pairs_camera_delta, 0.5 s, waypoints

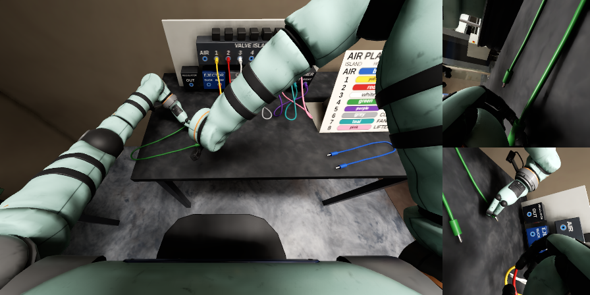R -12 -59 508, 37 27 89, -45 -78 42, 14, tips 14 21 90, 14 57 91, 6 37 62. L -134 -103 661, 40 29 87, -56 -67 48, 3, tips 15 -27 90, 15 -48 91, 5 -38 53. Base. Head 0 52. Camera 519, 0 -52 -85

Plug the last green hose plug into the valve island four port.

R: position x=-64 y=+11 z=+30 rotation rx=+0.0 ry=+3.1 rz=+5.6 grip=+1 thumb thumb_x=+0 thumb_y=+0 thumb_z=+0 index index_x=+0 index_y=+0 index_z=+0 middle middle_x=+0 middle_y=+0 middle_z=+0 | L: position x=-8 y=-10 z=+5 rotation rx=+0.2 ry=-1.7 rz=-2.3 grip=-3 thumb thumb_x=+1 thumb_y=-7 thumb_z=-2 index index_x=+2 index_y=+7 index_z=-4 middle middle_x=+0 middle_y=+0 middle_z=+0 | base forward=+0 left=+0 turn_left=+0.0
